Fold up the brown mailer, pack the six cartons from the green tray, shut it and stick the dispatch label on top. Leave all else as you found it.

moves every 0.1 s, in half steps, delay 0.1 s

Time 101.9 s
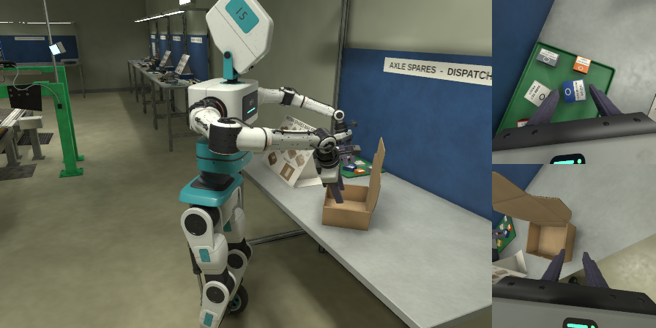C520 R580632537536584539477549416044e485565485 L639668714528593477438499421077e550579731

L501518497
L500510500
L500504500
L498502501500500500496
hold
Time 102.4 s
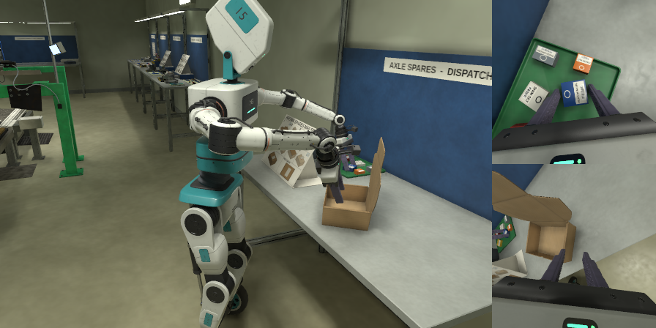C520 R580632537536584539477549416044e485565485 L640672714528593478438500421073e551582729

L500500500500498500496
hold
L500500500500500500496
hold
L500500500500500500496
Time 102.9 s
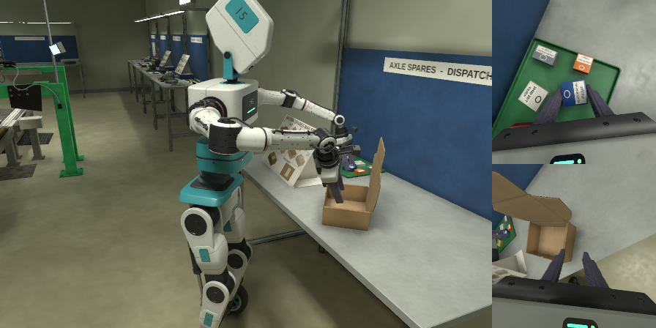C520 R580632537536584540477549416044e485565485 L640672714529593478439500421061e551581730

hold
L500500500500500500496
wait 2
L498474501
L497444499
L499414496
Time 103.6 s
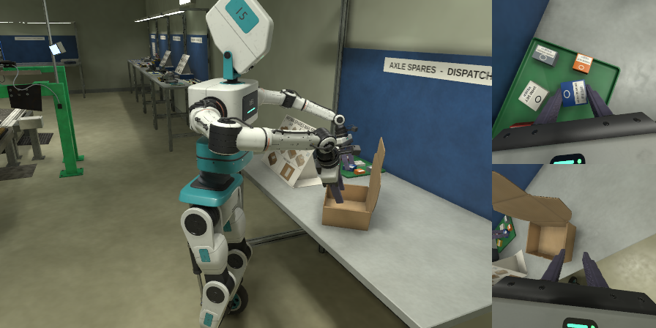C520 R580632537536584539477549416044e485565485 L639671714528593478439500421058e551581730

L493400485
L483408451498496501500
L470426415500492500500e479468521
L464442392500490500500e488474510
L462452384498490501500
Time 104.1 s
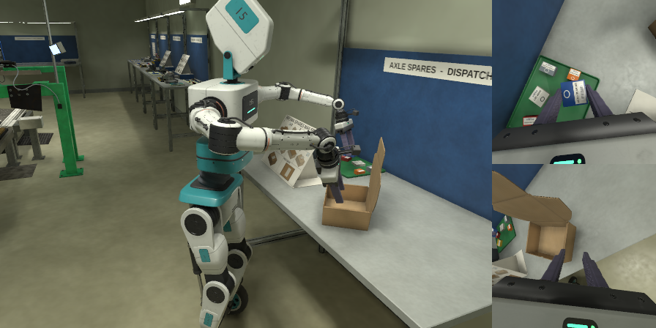C520 R580632537536584539477549416044e485566485 L635648704530593480441501419058e545572737

L461458382498490501500
L461460382498490501500
L461462382498490501500
L460468383498488501500e540488467
L457486381499488503500e546490459
